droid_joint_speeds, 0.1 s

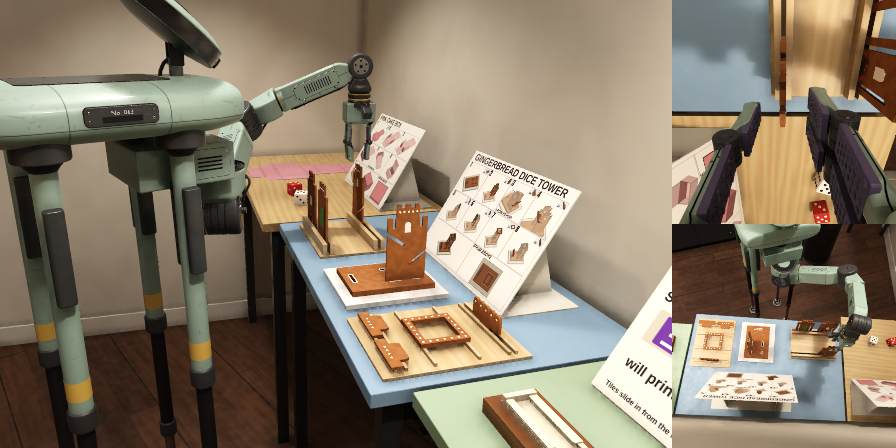R joints -57 112 68 82 69 113 78, 722 102 1091, 0 0 -100, -93 38 0, 39. Torso joints 618. Base. Camera -288 -1116 1418, 57 75 -32, 80 -61 1

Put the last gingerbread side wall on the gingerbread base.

[-0.02, -0.08, 0.02, 0.17, 0.00, -0.08, -0.11, 0.74, -0.001, 0.000, 0.000, 0.00]
